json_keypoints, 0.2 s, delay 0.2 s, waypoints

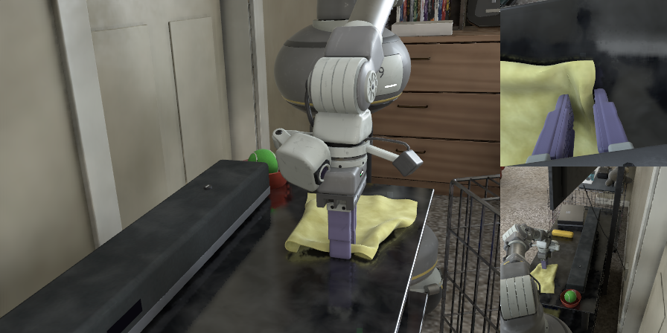R 571 -335 13, 0 0 -100, 74 -68 0, 24. Camera 1128 -666 351, -89 32 -32, 36 93 -6
{"arm": {"points": [571.4, -335.5, 133.2, 554.8, -320.1, 13.3, 587.5, -350.1, 13.2]}}

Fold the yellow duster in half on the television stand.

{"arm": {"points": [569.1, -333.9, 130.8, 556.8, -322.4, 10.8, 582.2, -345.9, 10.9]}}
